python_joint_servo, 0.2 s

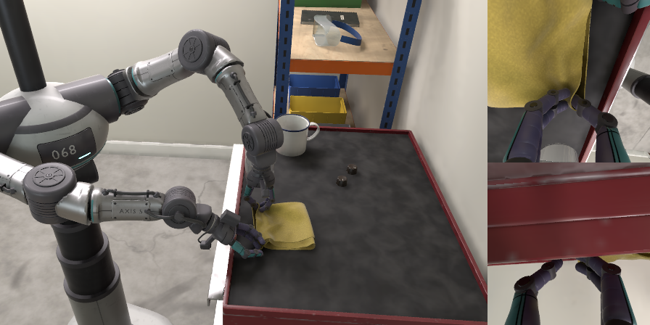R joints 81 -20 88 34 -112 -28 -71, 479 191 975, 58 60 -55, -72 69 0, 12, tips 0 -12 96, 8 11 97, -8 12 97. L joints 131 27 14 79 -34 -57 60, 397 270 980, 0 0 -100, -64 -77 0, 0, tips 0 7 96, 8 -4 96, -8 -5 96. Torso joints 350. Camera 891 -208 1573, -62 54 -57, 65 76 1
right.servo_j([1.409, -0.353, 1.543, 0.598, -1.957, -0.492, -1.239])
right.gripper.move(0.012)
right.move_thumb(0.000, -0.012, 0.096)
right.move_index(0.008, 0.011, 0.097)
right.move_middle(-0.008, 0.012, 0.097)
left.servo_j([2.283, 0.469, 0.248, 1.385, -0.598, -1.002, 1.041])
left.gripper.move(0.000)
left.move_thumb(0.000, 0.007, 0.096)
left.move_index(0.008, -0.004, 0.096)
left.move_middle(-0.008, -0.005, 0.096)
torso.move(0.350)

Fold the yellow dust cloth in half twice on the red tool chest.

right.servo_j([1.406, -0.360, 1.544, 0.585, -1.950, -0.491, -1.251])
right.gripper.move(0.013)
right.move_index(0.008, 0.014, 0.098)
right.move_middle(-0.008, 0.012, 0.096)
left.servo_j([2.280, 0.470, 0.250, 1.372, -0.596, -1.010, 1.034])
left.gripper.move(0.020)
left.move_thumb(0.000, 0.015, 0.096)
left.move_index(0.008, -0.015, 0.097)
left.move_middle(-0.008, -0.015, 0.097)
